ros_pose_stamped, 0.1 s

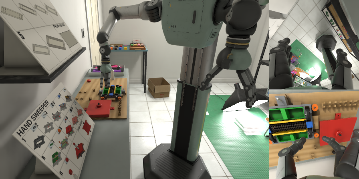R 345 -421 929, 11 12 -99, 69 71 16, 46, tips 0 -33 145, 23 102 130, 0 31 146, -23 102 129. L 456 359 1158, 0 0 -100, 0 -100 0, 126, tips 0 76 145, 23 -74 147, 0 -74 147, -23 -74 147. Base. Camera 1032 502 1400, -66 -63 -41, -69 72 0
right_pose: {position: {x: 0.3451, y: -0.4212, z: 0.9288}, orientation: {x: 0.373, y: 0.925, z: 0.074, w: 0.028}}
right_gripper: {position: 0.0460}
right_thumb: {thumb_x: 0.0000, thumb_y: -0.0326, thumb_z: 0.1449}
right_index: {index_x: 0.0230, index_y: 0.1016, index_z: 0.1299}
right_middle: {middle_x: 0.0000, middle_y: 0.0310, middle_z: 0.1463}
right_ring: {ring_x: -0.0230, ring_y: 0.1022, ring_z: 0.1295}
left_pose: {position: {x: 0.4557, y: 0.3587, z: 1.1582}, orientation: {x: -1.000, y: 0.000, z: 0.001, w: 0.000}}
left_gripper: {position: 0.1261}
left_thumb: {thumb_x: 0.0000, thumb_y: 0.0757, thumb_z: 0.1449}
left_index: {index_x: 0.0230, index_y: -0.0741, index_z: 0.1465}
left_middle: {middle_x: 0.0000, middle_y: -0.0741, middle_z: 0.1465}
left_ring: {ring_x: -0.0230, ring_y: -0.0741, ring_z: 0.1465}
base: {forward: 0.0000, left: 0.0000, turn_left: 0.000}

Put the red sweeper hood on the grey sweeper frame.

right_pose: {position: {x: 0.3943, y: -0.3945, z: 0.9207}, orientation: {x: 0.373, y: 0.926, z: 0.056, w: 0.021}}
right_gripper: {position: 0.0463}
right_thumb: {thumb_x: 0.0000, thumb_y: -0.0331, thumb_z: 0.1448}
right_index: {index_x: 0.0230, index_y: 0.1031, index_z: 0.1291}
right_middle: {middle_x: 0.0000, middle_y: 0.0313, middle_z: 0.1462}
right_ring: {ring_x: -0.0230, ring_y: 0.1026, ring_z: 0.1291}
left_pose: {position: {x: 0.4554, y: 0.3590, z: 1.1583}, orientation: {x: -1.000, y: 0.000, z: 0.001, w: -0.001}}
base: {forward: 0.0000, left: -0.0002, turn_left: 0.000}
